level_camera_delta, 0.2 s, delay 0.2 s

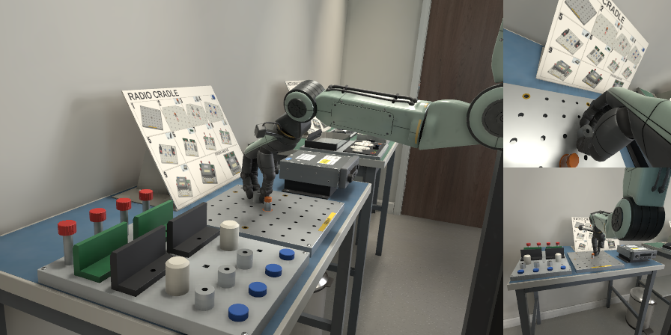R 31 295 922, 0 100 1, -51 -1 86, 20, tips 20 37 149, 31 76 150, 8 76 151, -13 51 67. Base. Camera 1157, 1 24 97, 100 -5 0

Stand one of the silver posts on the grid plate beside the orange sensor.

R500492500500500500507t500496500i500504500m500505500r500500502 B500500500
